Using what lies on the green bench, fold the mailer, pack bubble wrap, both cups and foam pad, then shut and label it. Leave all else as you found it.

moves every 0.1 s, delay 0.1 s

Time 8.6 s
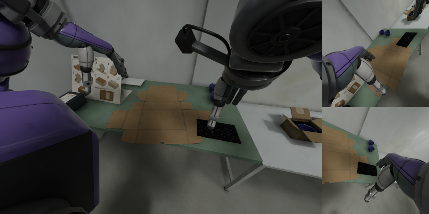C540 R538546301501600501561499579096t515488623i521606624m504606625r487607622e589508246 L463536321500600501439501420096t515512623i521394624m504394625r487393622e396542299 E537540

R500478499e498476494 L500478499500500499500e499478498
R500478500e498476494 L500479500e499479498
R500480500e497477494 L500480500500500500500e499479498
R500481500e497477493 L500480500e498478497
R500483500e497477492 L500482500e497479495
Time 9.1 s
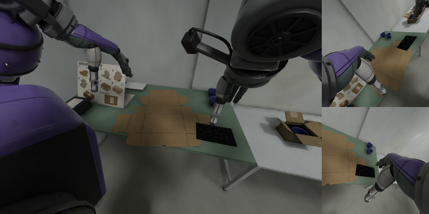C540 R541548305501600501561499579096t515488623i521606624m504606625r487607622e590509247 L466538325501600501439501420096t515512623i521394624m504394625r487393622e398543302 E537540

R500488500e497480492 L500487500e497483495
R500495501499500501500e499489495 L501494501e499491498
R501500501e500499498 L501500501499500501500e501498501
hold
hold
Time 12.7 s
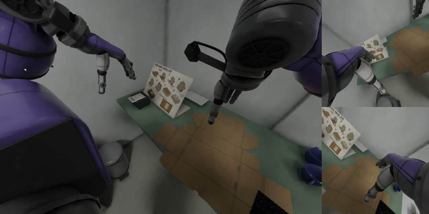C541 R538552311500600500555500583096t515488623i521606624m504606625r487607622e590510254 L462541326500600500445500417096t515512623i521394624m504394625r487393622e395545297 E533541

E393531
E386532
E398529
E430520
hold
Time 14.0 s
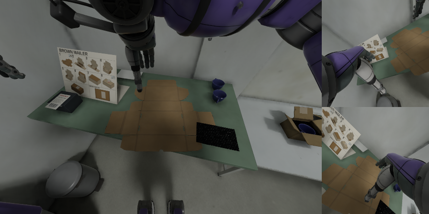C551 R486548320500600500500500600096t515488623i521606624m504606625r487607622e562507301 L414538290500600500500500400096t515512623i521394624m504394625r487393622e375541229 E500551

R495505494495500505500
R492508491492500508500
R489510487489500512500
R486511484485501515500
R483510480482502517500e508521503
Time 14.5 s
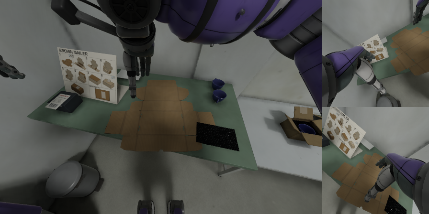C551 R480553314483597483499517599096t515488623i521606624m504606625r487607622e564514302 L414538290500600500500500400096t515512623i521394624m504394625r487393622e375541229 E500551

R481508477479503520500e510524502
R479505473475504523500e512531501
R480500472472506525500e513536500
R481493472468508526500e514538498
R482486474464510528500e516543495
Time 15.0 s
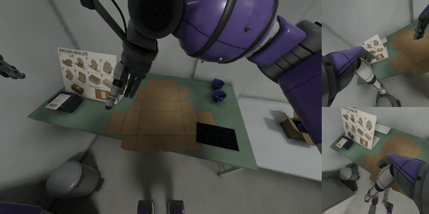C551 R468553298444564448492559581096t515488623i521606624m504606625r487607622e570530302 L414538290500600500500500400096t515512623i521394624m504394625r487393622e375542229 E500551

R486476479461512529500e517544491
R491471486458513529500e518546488
R498465495454515529500
R506462506451516529500
R516462518449516529500
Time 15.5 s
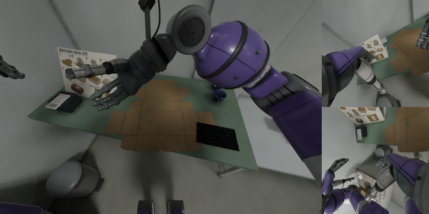C551 R464533293416480449464590523096t515488623i521606624m504606625r487607622e578554295 L414538290500600500500500400096t515512623i521394624m504394625r487393622e375541229 E500551

R526466530446517529500
R536472542444517529500
R546482551442517529500
R554495556443516528500
R562510558443516529500
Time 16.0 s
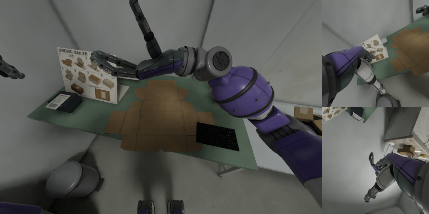C551 R485519318440426529421549463096t515488623i521606624m504606625r487607622e589575277 L414538290500600500500500400096t515512623i521394624m504394625r487393622e375542229 E500551

R568525557444517529500
R573539552445517529500
R576552544447518529500
R574561533450518529500
R575569522451519529500
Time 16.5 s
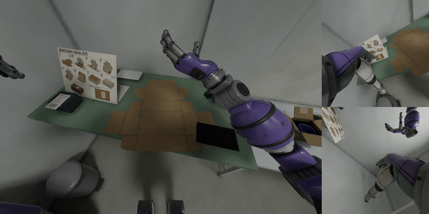C551 R521539345486467593406475477096t515488623i521606624m504606625r487607622e598583257 L414538290500600500500500400096t515512623i521394624m504394625r487393622e375542229 E500551

R572572510454520528500
R570574499456521527500
R566572489458522527500
R560566480461523525500
R555562472463524524500e515484469
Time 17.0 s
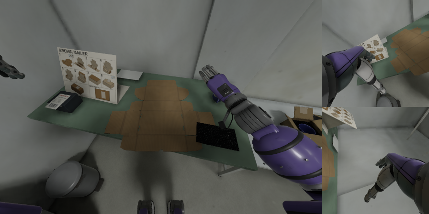C551 R559579345517547586435440546096t515488623i521606624m504606625r487607622e606583233 L414538290500600500500500400096t515512623i521394624m504394625r487393622e375542229 E500551

R548553466466524522500e515481473
R542545462468524521500e514480478
R535535461471524520500e513479482
R527526463475522517500e512480488
R520517467478519514500e510482492
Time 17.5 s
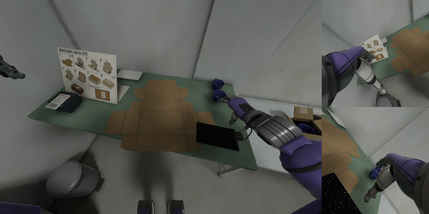C551 R581605325515592537486465593096t515488623i521606624m504606625r487607622e614573219 L414538290500600500500500400096t515512623i521394624m504394625r487393622e375542230 E500551

R515512471481517512500e509484495
R511508475484515510500e508485497
R507507478487512507500e506488498
R505503483490509505500e505490499
R503502488493506503500e503493500
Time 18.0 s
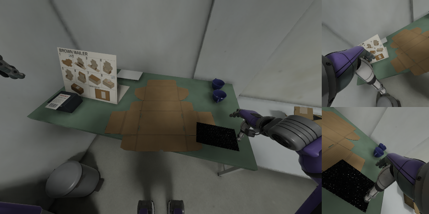C551 R587611309502600505518495598096t515488623i521606624m504606625r487607622e618564216 L414538290500600500500500400096t515512623i521394624m504394625r487393622e375541229 E500551

R502501493496504502500e502496500
hold
R500500499499500500500
hold
hold
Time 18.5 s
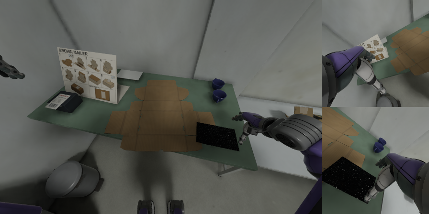C551 R588611307500600501521499598096t515488623i521606624m504606625r487607622e619563216 L414538290500600500500500400096t515512623i521394624m504394625r487393622e375541229 E500551

R500518500t500501500i500499500m500498500r500498500
R500536500t500507501i500493501m500493500r500493500
R500542500t500512501i500488501m500488500r500488500
R499540500t500515501i500486501m500488500r500488500
R499532501t500513500i500488500m500488500r500488500
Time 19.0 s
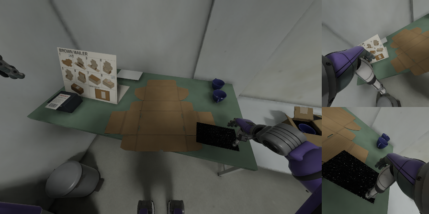C551 R588627307500600500521500598079t515500624i521593626m504595625r488595622e615570214 L414538290500600500500500400096t515512623i521394624m504394625r487393622e375541229 E500551

R499521501t500511500i500490500m500488500r500489500
R500513500t500511500i500495500m500496500r500493500
R500509500t500502500i500499500m500499500r500499500
R500505500t500503500i500498500m500498500r500497500
Rt500509499i500494499m500495499r500494500
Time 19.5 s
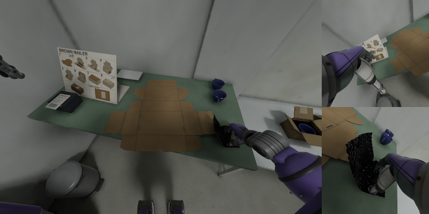C551 R588634307500600501521499598058t515512624i521584626m504586625r488585622e612574214 L414538290500600500500500400096t515512623i521394624m504394625r487393622e375541229 E500551

Rt501515498i500491499m500494499
Rt501519497i500489499m500493499r500495500
Rt502528493i500483498m500489499r500494500
Rt503532488i499479495m500486498r500493500
Rt503524491i499482495m500487498r500492500
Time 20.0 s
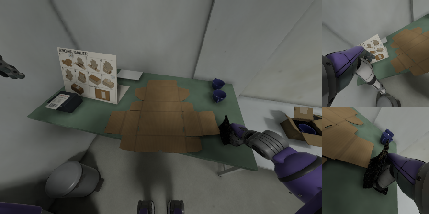C551 R588635307500600501521499598008t517544618i521563623m504571623r488575622e612574214 L414538290500600500500500400096t515512623i521394624m504394625r487393622e375541229 E500551

Rt502514495i500487497m500489499r500491500
Rt502515494i500484496m500491499r500492500
Rt502517492i500482494m500491498r500493500
Rt502519490i499480493m500490497r500494500
Rt502520490i499479493m501490497r500495500
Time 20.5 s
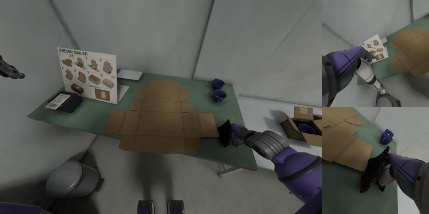C551 R588634307500600501521499598002t517546619i521563624m504563624r488563622e612574214 L414538290500600500500500400096t515512623i521394624m504394625r487393622e375541229 E500551

Rt502521489i499479492m501490497
Rt503522488i499478491m501489496r500497500
Rt503523488m500488496r500497500
hold
Rt503523487i500477491
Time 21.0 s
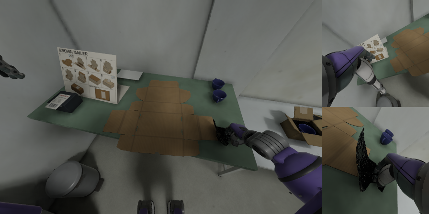C551 R587634307500600501521499598001t516546620i519562625m503562625r488557622e612574214 L414538290500600500500500400096t515512623i521394624m504394625r487393622e375541229 E500551

Rt503524487m501488495r500499500
Rm501487495r500499500
Ri500476490r500498500
Rt504525486
Ri502475490
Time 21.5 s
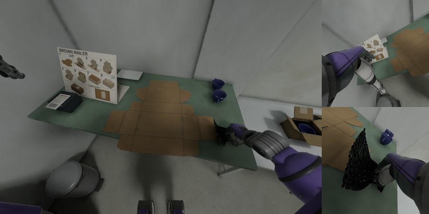C551 R587634307500600501521499598001t515546620i516562625m503561625r488556622e612574214 L414538290500600500500500400096t515512623i521394624m504394625r487393622e375541229 E500551

Rm502488495
hold
Rt503527485i500475489m501488495r500499500
Rm501488495
R500499499r500499500
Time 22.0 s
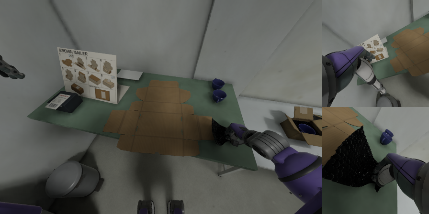C551 R588634307500600501521499598000t518546621i520562626m503559625r488554622e612574214 L414538290500600500500500400096t515512623i521394624m504394625r487393622e375541229 E500551

R501495499i500474489r500499500
R506489496
R512482490500499500500t502527484m501487494
R515484483t502528484r500499500
R515491477500498500500
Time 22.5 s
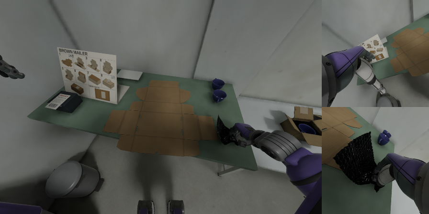C551 R591629304500600501520499598000t518546621i520561626m504559625r488553622e615569212 L414538290500600500500500400096t515512623i521394624m504394625r487393622e375541229 E500551

R514498473i499473488
R513503472500499500500
R511509475500499500500
R510515479
R507513487t501528483
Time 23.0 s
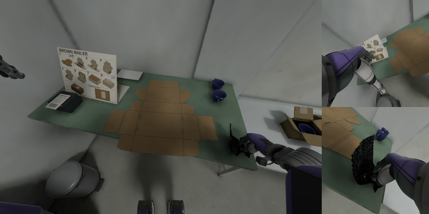C551 R598631290500600501518499598000t520546621i524561626m504557625r488553622e614561196 L414538290500600500500500400096t515512623i521394624m504394625r487393622e375541229 E500551

R503507494r500499500
hold
R500500500
hold
hold
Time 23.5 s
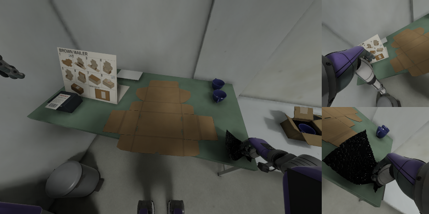C551 R599632288500600501518499598000t520546621i524561626m504556625r488552622e613561194 L414538290500600500500500400096t515512623i521394624m504394625r487393622e375541229 E500551

hold
hold
R499503494500494500500
R497505489500490500500
R498504490500492500500
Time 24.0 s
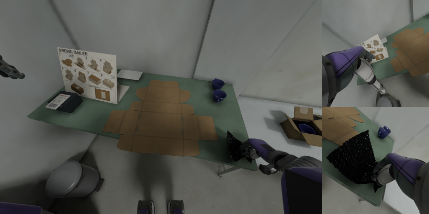C551 R598633286500600501511499599000t520546621i524561626m504556625r488552622e614558194 L414538290500600500500500400096t515512623i521394624m504394625r487393622e375541229 E500551

R499503494500496500500t500528484i496474489
R500502497t499519490i496480492m500494497r500504500
Rt497499500i498493497m500502500r500509500
Rt497484503i501502499m501508501r500508499
Rt496482503i500503499m501509501r500509500
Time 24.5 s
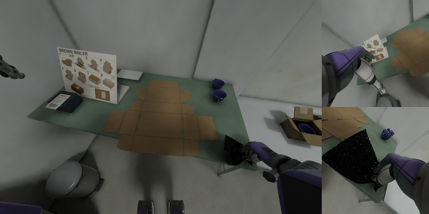C551 R598634284500600501507499600001t518544622i521562626m503558625r488558622e614556193 L414538290500600500500500400096t515512623i521394624m504394625r487393622e375541229 E500551

Rt496483503i500505500m501507501r500506500
Rt498491501i500504500m500502500
Rr500502500
R500501500t500496500i500503500m499502500r500503500
Rt500490500i500507500m500507500r500508500
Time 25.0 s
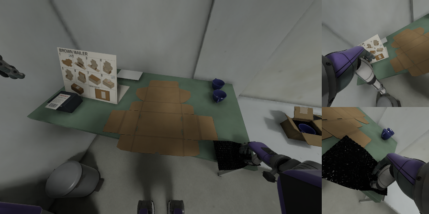C551 R598634284500600501507499600025t514526624i521566625m504566625r488566621e614556193 L414538290500600500500500400096t515512623i521394624m504394625r487393622e375541229 E500551

Rt500487499i500510500m500510500r500510500
Rt500488499m500509499
Ri500503500m500507499
Rt501496500i500501500m500504500
Rt501494500i500506500m500504500r500505500
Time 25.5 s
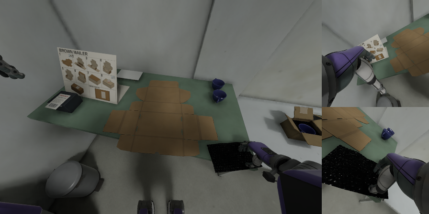C551 R598634284500600501507499600048t514513623i521575625m504577625r488576621e614557193 L414538290500600500500500400096t515512623i521394624m504394625r487393622e375541229 E500551

R500499500t501491500i500511500m500505501r500508500
R500498500t500494500i500509500m500503500r500505500
R500493500t500496500i500507500m500505500r500506500
R500487500500499500500t500501501i500502500m500504500
R500475500t500503501
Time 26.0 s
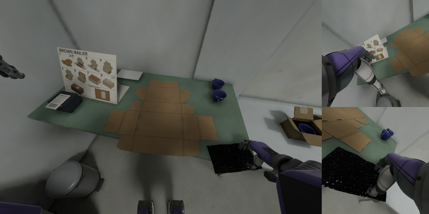C551 R598631284500600501507499600065t515505624i521586625m504584625r488585622e615555192 L414538290500600500500500400096t515512623i521394624m504394625r487393622e375541229 E500551

R500464500i500499500
R499460502e500488494
R499461505e497499495
R496463509500497500500e499503500
R492466513500493500500
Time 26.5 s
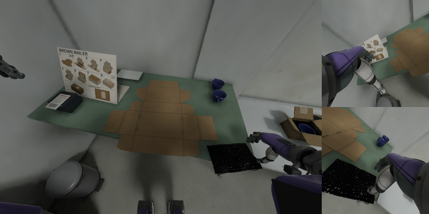C551 R598613286500600501506499600062t515508625i521586625m504586625r488586622e615550190 L414538290500600500500500400096t515512623i521394624m504394625r487393622e375541229 E500551

R486472520500489500500
R480482524500486500500
R475488528501484500500
R473493529502483500500
R473494530501484501500
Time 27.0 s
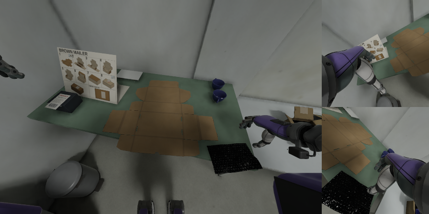C551 R588602297500600502482498598062t515508625i521586625m504586625r488586622e621546202 L414538290500600500500500400096t515512623i521394624m504394625r487393622e375541229 E500551

R476494528501485501500
R485496518501491500500
R495498506501497500500
hold
hold
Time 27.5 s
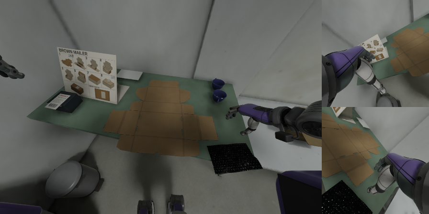C551 R580600307499600503466497594062t515508625i521586625m504586625r488586622e626540219 L414538290500600500500500400096t515512623i521394624m504394625r487393622e375541229 E500551

hold
R500501500
B499502497
B497509489
B495517479
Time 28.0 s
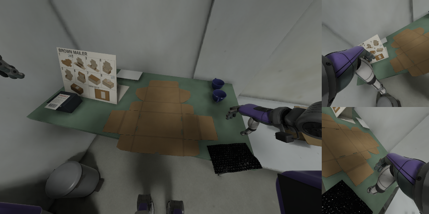C551 R580600307499600503466497594062t515508625i521586625m504586625r488586622e626540219 L414538290500600500500500400096t515512623i521394624m504394625r487393622e375541229 E500551

B494522474
B494521476
B495515483
hold
hold
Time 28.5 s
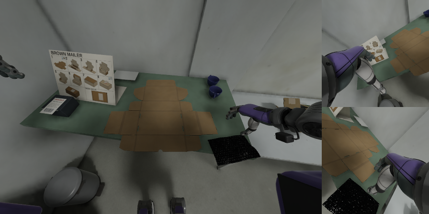C551 R580600307499600503466496594062t515508625i521586625m504586625r488586622e627540219 L414538290500600500500500400096t515512623i521394624m504394625r487393622e376541230 E500551

hold
hold
hold
hold
hold
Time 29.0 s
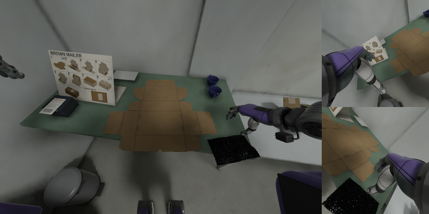C551 R580600307499600503466496594062t515508625i521586625m504586625r488586622e626540219 L414538290500600500500500400096t515512623i521394624m504394625r487393622e375541229 E500551

hold
hold
hold
hold
Li499500500m500513500r500505501
Li496500500m500539491r500528499
